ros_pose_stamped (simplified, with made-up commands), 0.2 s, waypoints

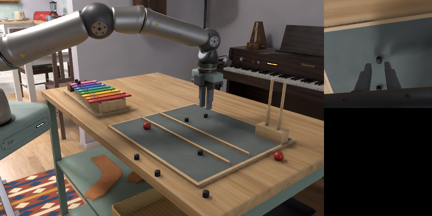R 668 329 857, 0 0 -100, 76 -65 0, 24. Base. Camera 776 -671 1186, -24 91 -32, 97 26 0
pose: {position: {x: 0.6678, y: 0.3291, z: 0.8569}, orientation: {x: -0.909, y: -0.416, z: -0.001, w: 0.002}}
gripper: {position: 0.0240}
base: {forward: 0.0000, left: 0.0000, turn_left: 0.000}

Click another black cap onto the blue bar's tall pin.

pose: {position: {x: 0.6694, y: 0.3291, z: 0.8454}, orientation: {x: -0.910, y: -0.416, z: 0.000, w: -0.002}}
